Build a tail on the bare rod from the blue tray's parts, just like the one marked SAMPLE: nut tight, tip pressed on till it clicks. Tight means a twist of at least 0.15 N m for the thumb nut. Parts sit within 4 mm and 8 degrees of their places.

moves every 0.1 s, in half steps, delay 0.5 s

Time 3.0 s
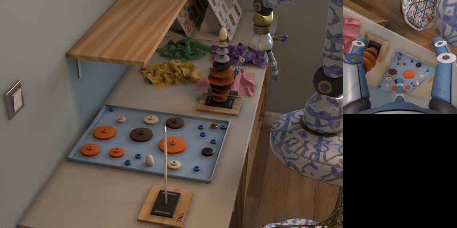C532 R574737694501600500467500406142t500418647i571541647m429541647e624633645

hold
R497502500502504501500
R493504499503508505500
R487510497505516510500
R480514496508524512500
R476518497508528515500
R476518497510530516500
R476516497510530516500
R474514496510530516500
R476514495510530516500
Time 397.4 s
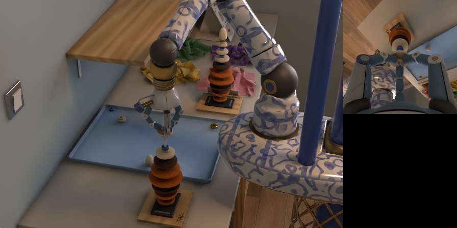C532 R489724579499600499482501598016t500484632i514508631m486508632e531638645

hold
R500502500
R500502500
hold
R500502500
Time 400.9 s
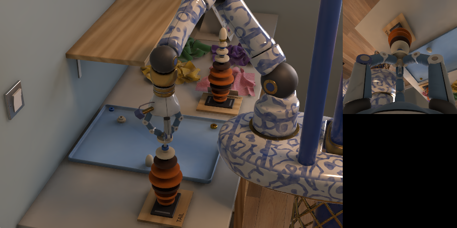C532 R489729579499600499482501598016t500484632i514508631m486508632e529639644

R500502500
R500502500
R500502500
R500502500
R500502500
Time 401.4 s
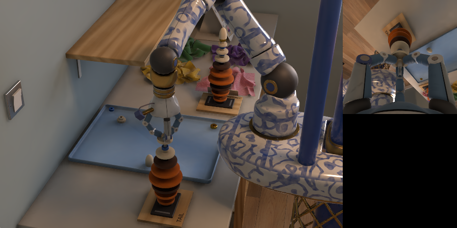C532 R489730579499600499482501598016t500484632i514508631m486508632e529639644

R500502500
R500502500
R500504500
hold
R500502500
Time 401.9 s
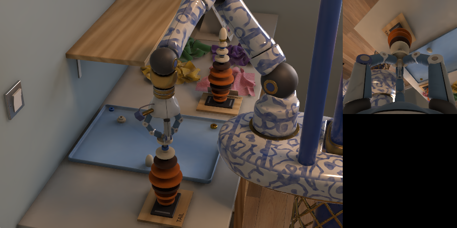C532 R489731579499600499482501598016t500484632i514508631m486508632e529639644

R500502500
R500504500t500505497m510494493
hold
R500502500
R500502500
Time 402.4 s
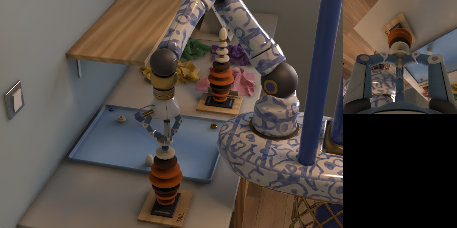C532 R489732579499600499482501598016t500484632i514508631m486508632e529639644

R500502500
R500502500
R500504500
hold
R500502500
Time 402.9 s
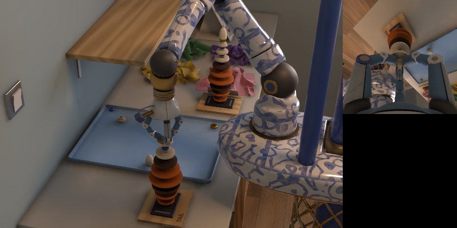C532 R489732579499600499482501598016t500484632i513508631m486507632e528639644

R500502500
hold
R500502500
R500502500
hold
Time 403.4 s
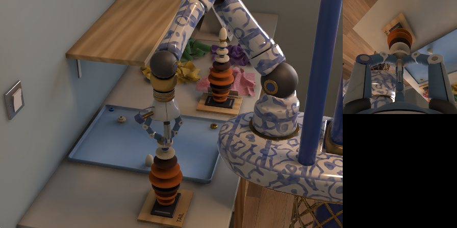C532 R489733579499600499482501598016t500484632i513508631m485507632e528639643

hold
R500500500
hold
Rt500504497i493497495m508496495
Rt500502499i497499498m503498498
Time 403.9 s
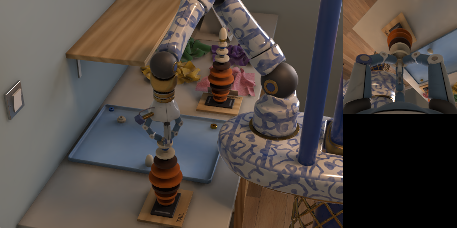C532 R489734579499600499482501598016t500484632i513508631m485507632e528640643

Rt500499500i501500500m499500500
Rt500499500i501501500m499501500
Rt500498500i502501500m499501500
Rt500497500i502501500m498501500
Rt500496500i503502500m497502500
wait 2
Ri502501501m499501500
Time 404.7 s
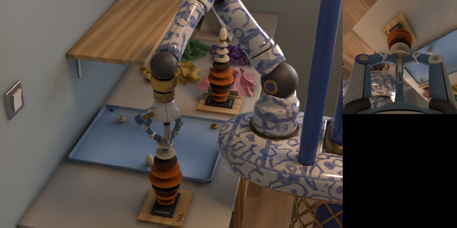C532 R489734579499600499482501598020t500482632i515509632m484508632e528640643

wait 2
R502484501m500501500
R503466500
R502440501e523484504
R499422502e527484505
R499420507e529484507
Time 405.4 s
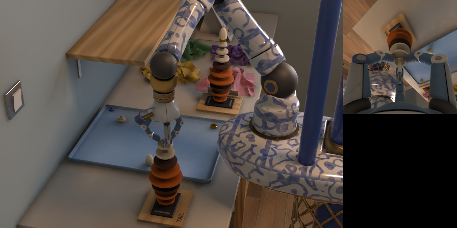C532 R489734579499600499482501598028t500478632i519511632m481510632e528640643

R501430514e529486509
R503458540e530492524
R506486563e532500542
R508508579501498498500e535506552
R508520584e535512554
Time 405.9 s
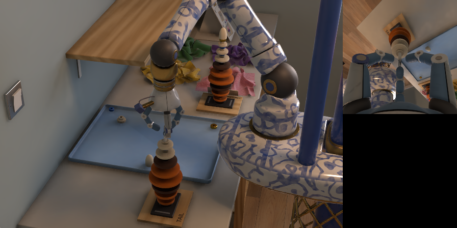C532 R489723579498600499482501598028t500478632i519511632m481511632e533636644

R508532582e532516552
R508540579e529518549
R509548575e527518545
R510550573e527518542
R510550573e528520541
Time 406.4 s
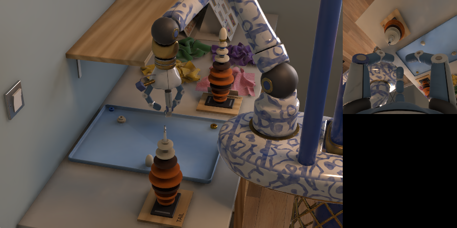C532 R491715593498600499481501598028t500478632i519511632m481511632e543636656

R510550573e528522541
R512550574e528522538
R512550574e529522536
R509550575e529524534
R508550573e526526531
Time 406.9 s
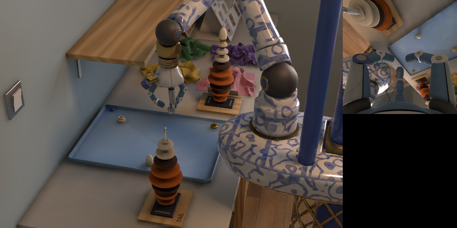C532 R493725612499600499481501598028t500478632i519511632m481511632e549640666

R508546573e526526531
R507542570e526524528
R507536556e520520520
R504526541e512514513
R503514521e506506505
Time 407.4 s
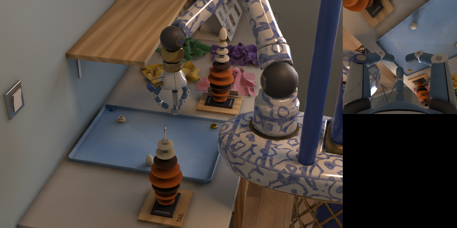C532 R495740633499600499481501598028t500478632i519511632m481511632e558648678

R500504506e502502501
hold
hold
R500500500
R500510500e500510500
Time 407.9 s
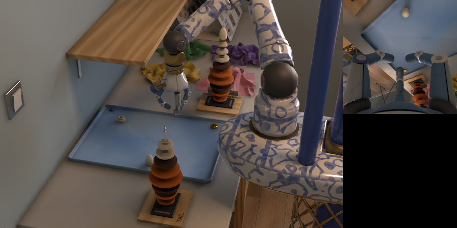C532 R497749647499600499481501598028t500478632i519511632m481511632e563653683

R500526500e500526500
R500540500e498540499
R500548500e497546500
R500550500e497546500
R500542500e500544500
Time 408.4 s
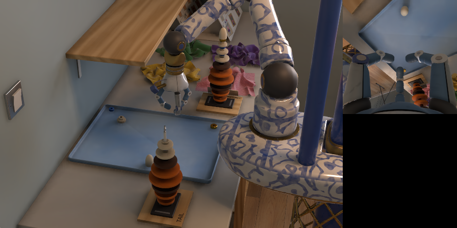C532 R497749648499600499481500598028t500478632i519511632m481511632e563653683

R500526500e504534498
hold
hold
R500500500
hold
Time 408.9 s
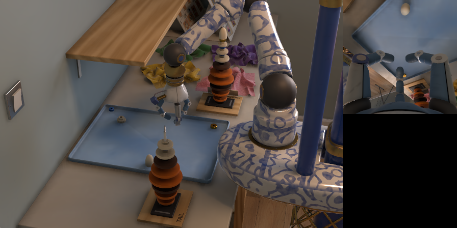C532 R497762648499600499481500598028t500478632i519511632m481511632e562665683

hold
hold
R499502504e500508506
R494506513500498503500e503524518
R489512522500496503500e506544532
R484518534500494506500e508566542
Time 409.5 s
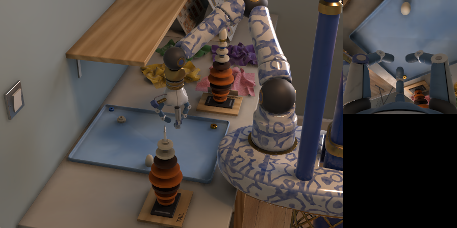C532 R497763648499600499481500598028t500478632i519511632m481511632e563667683

R479524542502496510500e514586547
R476530551504498511500e517602550
R475536558505500512500e520618547
R476542564505504512500e524628540
R477546565507510514500e526636528
R483546565508514512500e525638517
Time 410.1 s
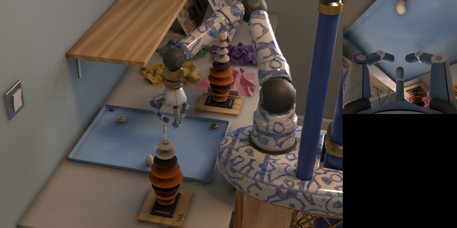C532 R494766652497600499479500598028t500478632i519511632m481511632e564675689

R488548562506516511500e523630504
R494548556506518508500e522618496
R499544547506518505500e519604487
R504536538505516504500e516584485
R504528525503512503500e512562486
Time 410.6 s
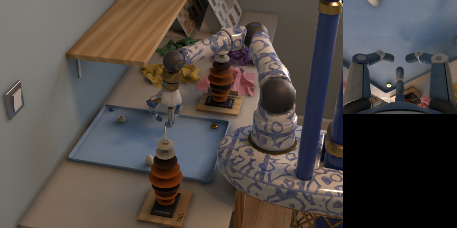C532 R488775668486599502481495598028t500478632i519511632m481511632e570707700

R504518517503508500500e505538491
R502508507503504500500
hold
hold
hold
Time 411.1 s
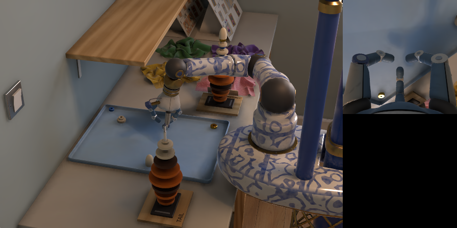C532 R486786682481598508496492600028t500478632i519511632m481511632e575736699

Ri497498501
Ri506503503
Ri506504503
Ri507504503
Ri505503502
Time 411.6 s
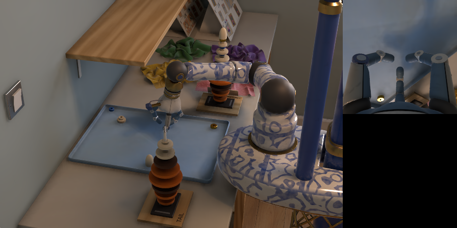C532 R487789684481598510500490600028t500478632i519511632m481511632e576741697

Ri503502502
Ri502501502
Ri502501502
Ri502501502
Ri502501502
Ri502501502
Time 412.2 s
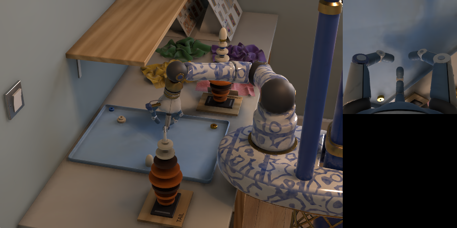C532 R487789684481598510500490600033t500478632i526515636m481511632e576741697

Ri502501502
R499500502i502501502
R491500508i502501502e495482506
R480502517i502501502e489462509
R465502533i502501502e478446513
R453500547i503502501e469452508
R450500551i503502501e463476502
R451500550i503502501e462490498
R451502547e461498495
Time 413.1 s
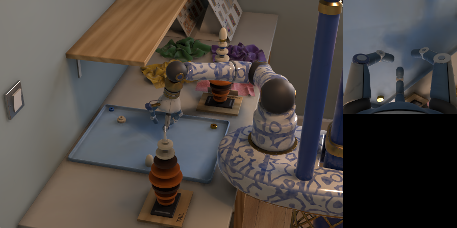C532 R486789685481598510500490600038t500478632i531518642m481511632e575737698

R452500546i502501501e460496494
R460502537i502501501
R471502527i502501501
R484498515i502501501
Ri502501501
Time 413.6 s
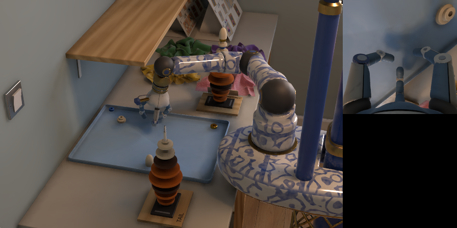C532 R475790695481598509500491600041t500478632i535520644m481511632e567730699

Ri501501501
hold
hold
Re498526496
Re498548490
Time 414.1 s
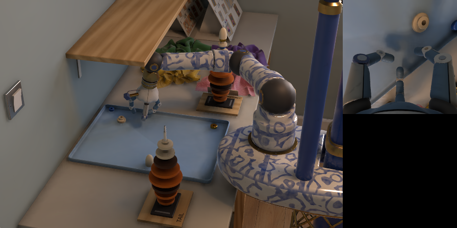C532 R466790704481598509500491600043t500478632i538522645m481511632e559729698

Re493556486
Re495540488
R500502500500502500500
R500500500
hold
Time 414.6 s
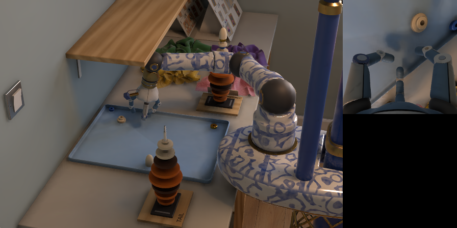C532 R466790704481598509500490600043t500478632i539523646m481511632e559731698

hold
R490500505
R480502514498502499500e479480500
R466502523497506497500e463468500
R460500531498508496500
R456500536498508496500
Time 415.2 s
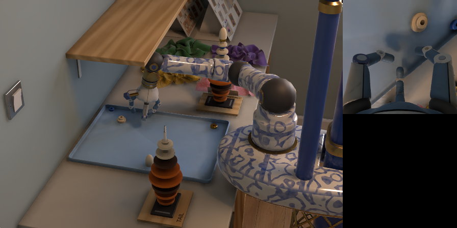C532 R466790704481598509500491600043t500478632i539523646m481511632e559739696

R456502538497506497500
R465504531498506499500
R477502520500504500500
hold
R497500503
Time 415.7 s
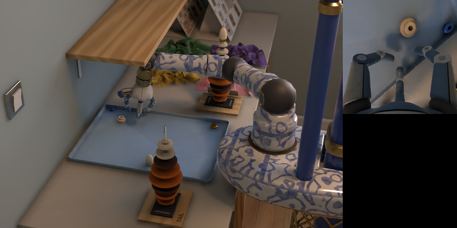C532 R459790709484598508504492600043t500478632i539523646m481511632e548733694

hold
R500500500
hold
R496498502
R489498504
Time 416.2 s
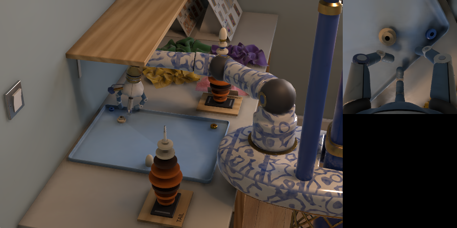C532 R452791715485599507507494600043t500478632i539523646m481511632e541731691

R486500504
R489500504
R489500504
R487498502
R489500504
R489500504
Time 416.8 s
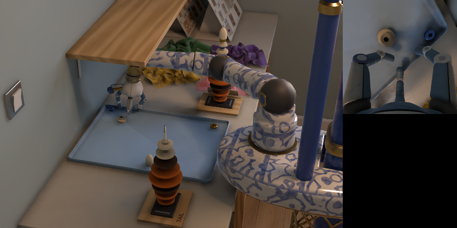C532 R451791715485599507507494600043t500478632i539523646m481511632e540730691

R489500504
R489498504500502500500
R489498504
R489500504
R490500505
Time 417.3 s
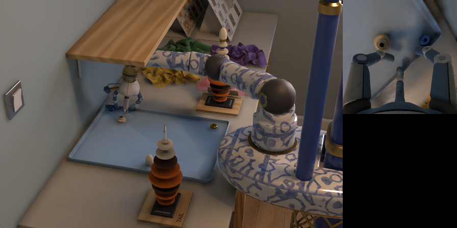C532 R448791716485599507507494600043t500478632i539523646m481511632e536729689

R489500504
R489498504
R490500505
R490500505
R493500502
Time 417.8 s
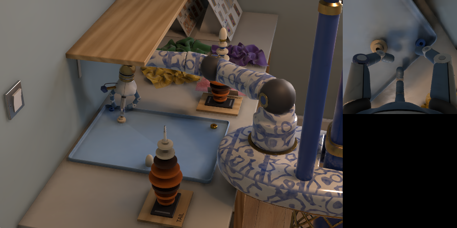C532 R445791717485599507508494599043t500478632i539523646m481511632e532728687

R497500500
hold
R500500500
hold
R500500500
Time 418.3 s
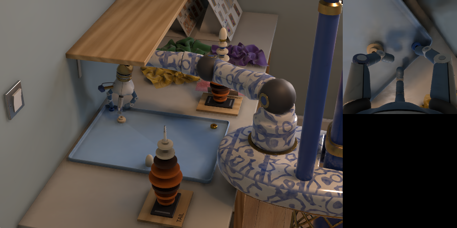C532 R443791718485599507508494599043t500478632i539523646m481511632e528727685

R500504500
R501506498
R501506498e498510499
R500504500
R500506500
R500506500
R500504500
R500500500i500500501
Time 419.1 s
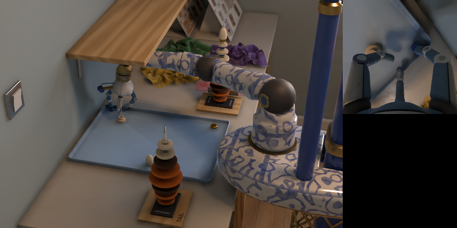C532 R442792718485599507508494599043t500478632i539523646m481511632e528728684

Ri501499501
hold
R500500500i501499501
Ri500499501
hold
R503500500i499500500
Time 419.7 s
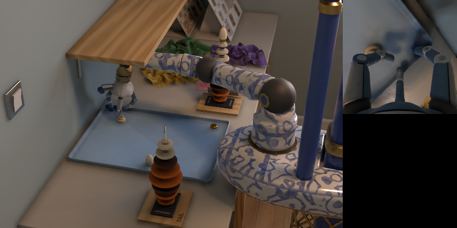C532 R442793718485599507508494599043t500478632i539523646m481511632e528729684

R505502497i499501499
R511502496
R515502495i498502498
R518502495t500499501
R521500494
R524502494i501499501
R524502494
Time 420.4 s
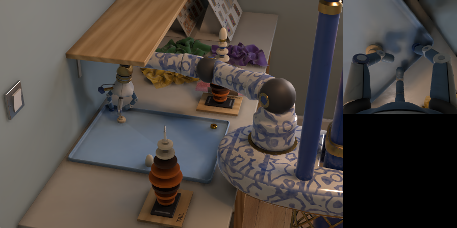C532 R443793718485599507508494599044t500478632i539523647m481511632e529729685

R522502493
R522502493
R518502495
hold
R503502500
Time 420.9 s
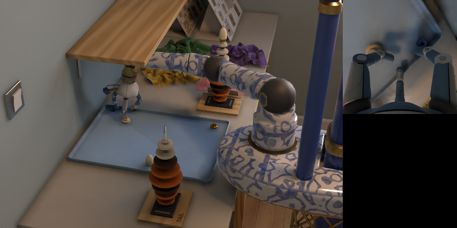C532 R449793716485599507508494599044t500478633i539523646m481511632e537730689

hold
hold
hold
hold
R501500498
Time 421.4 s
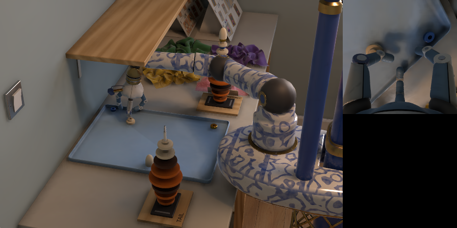C532 R452793715485599507508494599044t500478633i539523646m481511632e541731691

R505500494
R509500489
R515502483
R518502479
R520500477
R520500477
R520502477
R520502477
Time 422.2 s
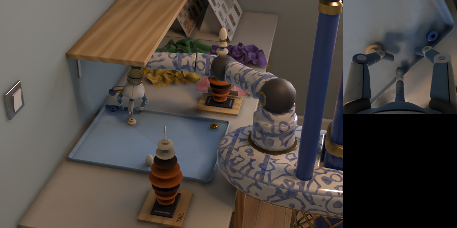C532 R454793713485599507508494599044t500478633i539523646m481511632e543732692

R520502477
R520502480
R517502483
R512502486
hold
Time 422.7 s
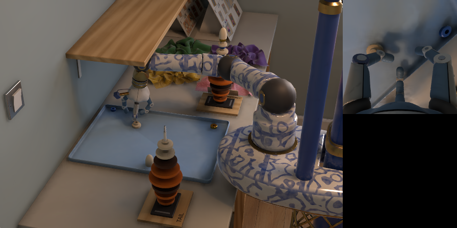C532 R459793708485599507508494599044t500478633i539523646m481511632e549732694

hold
hold
hold
hold
R496494505
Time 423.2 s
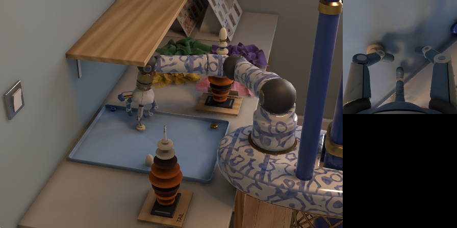C532 R463793703485599507508494599044t500478633i539523646m481511632e553733696

R489488509
R476490521
R463496534
R453498539
R449496540e440490477
R446498540e434492472
R447500539e433490468
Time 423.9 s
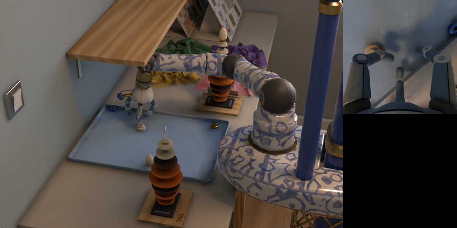C532 R461791704485599507508494599044t500477633i539523646m481511632e552732696

R458502530
R470500519
R484500510
hold
hold
